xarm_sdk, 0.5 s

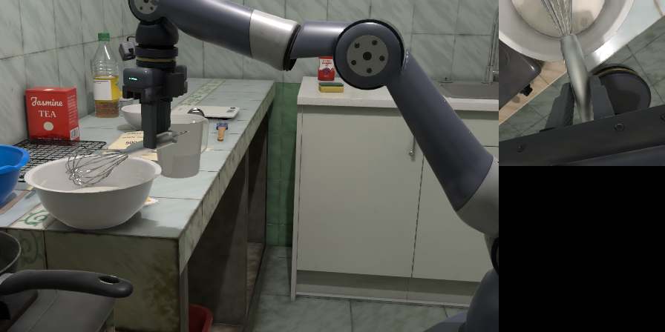R 528 357 1053, 3 2 -100, 39 -92 0, 22. Camera -316 819 1283, 76 -59 -28, -61 -79 1
arm.set_servo_cartesian([528.0, 357.1, 1053.3, -179.8, -2.2, 22.9])
arm.set_gripper_position(172)

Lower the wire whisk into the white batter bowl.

arm.set_servo_cartesian([524.7, 359.1, 1037.2, -180.0, -1.1, 22.9])
arm.set_gripper_position(15)
